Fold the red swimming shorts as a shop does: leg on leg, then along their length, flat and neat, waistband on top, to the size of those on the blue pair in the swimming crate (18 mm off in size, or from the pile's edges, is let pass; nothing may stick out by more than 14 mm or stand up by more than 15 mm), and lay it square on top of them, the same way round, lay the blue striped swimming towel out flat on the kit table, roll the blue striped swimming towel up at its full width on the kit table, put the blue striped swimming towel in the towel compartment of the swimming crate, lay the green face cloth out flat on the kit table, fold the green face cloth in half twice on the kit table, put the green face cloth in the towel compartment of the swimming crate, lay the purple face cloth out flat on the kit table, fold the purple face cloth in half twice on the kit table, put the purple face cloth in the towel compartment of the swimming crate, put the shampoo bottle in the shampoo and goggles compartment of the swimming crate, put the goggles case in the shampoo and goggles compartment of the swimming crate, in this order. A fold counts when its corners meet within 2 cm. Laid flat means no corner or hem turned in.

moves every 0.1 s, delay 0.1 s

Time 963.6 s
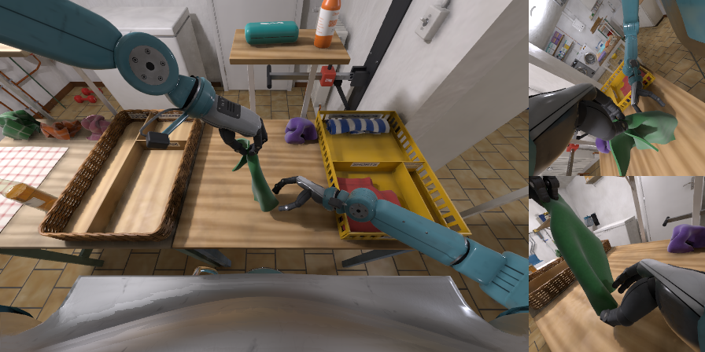C557 R510620310416550478477505597047t515515625i521578625m504578625e611584252 L489572318507599515400507496002t517461623i520445624m504443624e408487286 E500557

R495503499
hold
R499501499
hold
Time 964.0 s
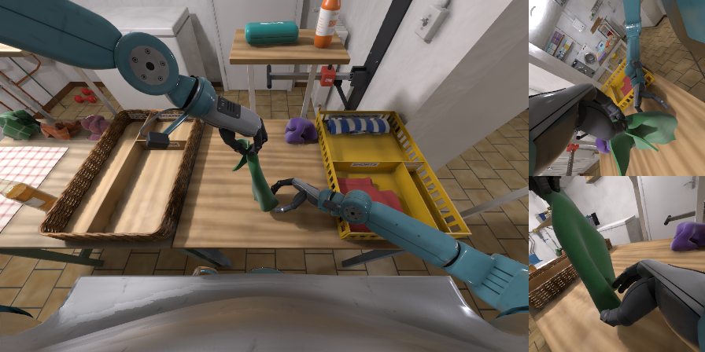C557 R508621310416550478477505597047t515515625i521578625m504578625e609586251 L489572318507599515400507496002t517461623i520445624m504443624e408487286 E500557

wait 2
Rt500502500m500499500
Rt501507499i500497500m500498499
Rt500503500i500498500m500498500
Rt500504500i500497500m500498500
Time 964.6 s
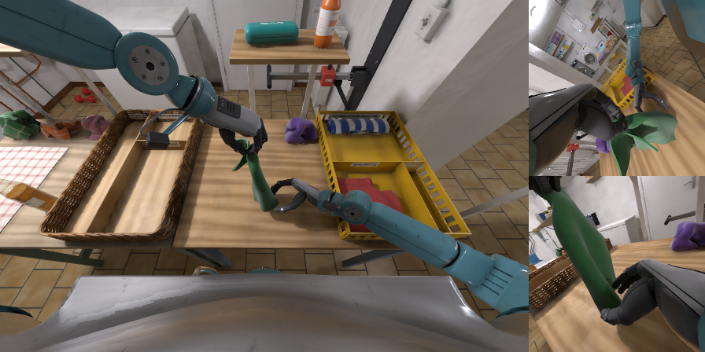C557 R507621310416550478477505597042t515519624i521576625m504577625e609586251 L489572318507599515400507496002t517461623i520445624m504443624e408487286 E500557

Rt500508499i499495500m500496500
Rt500502500i500496500m500496500
Rt500503500m500498500
Rt500509498i500494499m500496499
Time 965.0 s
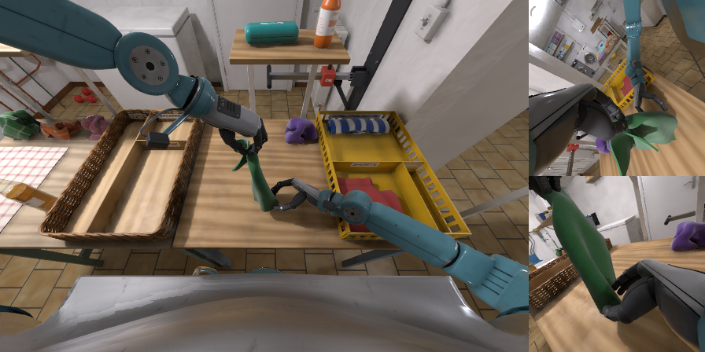C557 R507621310416550478477505597033t515524624i521572625m504573625e609586251 L489572318507599515400507496002t517461623i520445624m504443624e408487286 E500557

Rt500502500i500496500m500496500
R499500500t500502500m500498500
Rt500497502i500500501
Rt500501500i500499500m500499500
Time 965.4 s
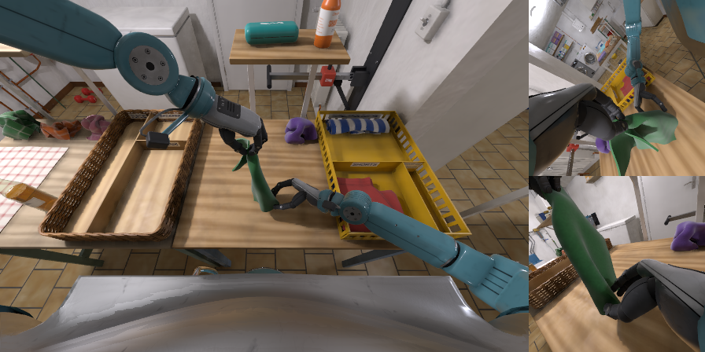C557 R507621310416550478477505597026t515528624i521568625m504569625e609586251 L489572318507599515400507496002t517461623i520445624m504443624e408487286 E500557

Rt501508498i500494498m500496499
Rt501512497i500491498m500495499
Rt501514496i499490498m500494499
Rt501511497i499493498
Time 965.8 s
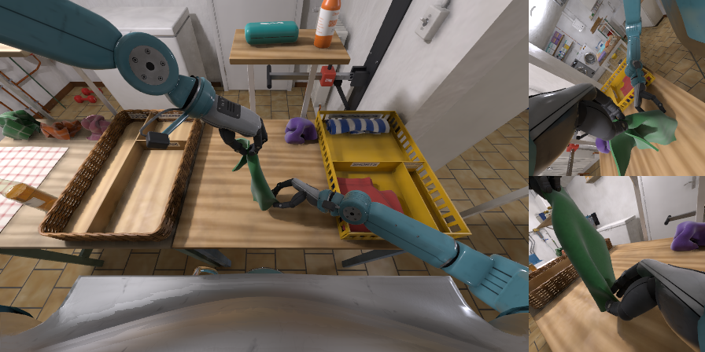C557 R507621310416550478477505597013t516536622i521561624m504565624e609586251 L489572318507599515400507496002t517461623i520445624m504443624e408487286 E500557

Rt500509497i500494498m500496499
R500500499i500493498m500496499
hold
Rt501508498
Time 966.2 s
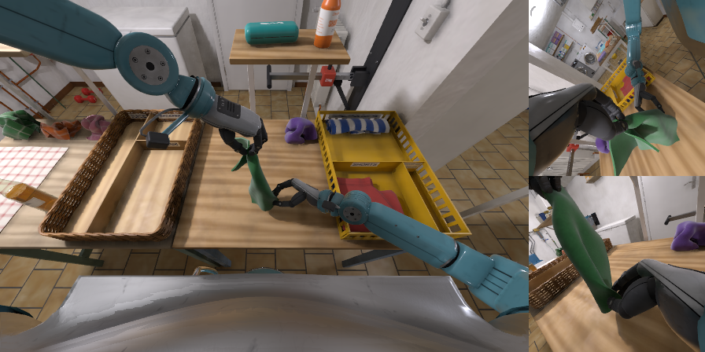C557 R507621309416550478477505597005t516540621i521559624m504560623e609586251 L489572318507599515400507496002t517461623i520445624m504443624e408487286 E500557

Ri500492498m500498500
Rt501509497
Rt500509497i499490497m500497500
Rt500510497i499490497
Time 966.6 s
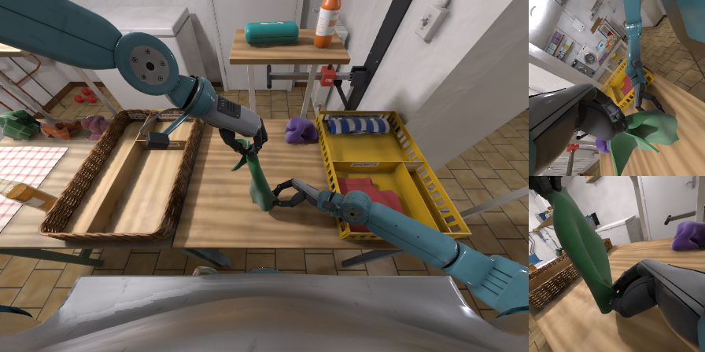C557 R507621309416550478477505597004t517540622i521559624m504559624e609586251 L489572318507599515400507496002t517461623i520445624m504443624e408487286 E500557

hold
Rt501511496m501497499
Ri500489496
Rt501511496m500497499
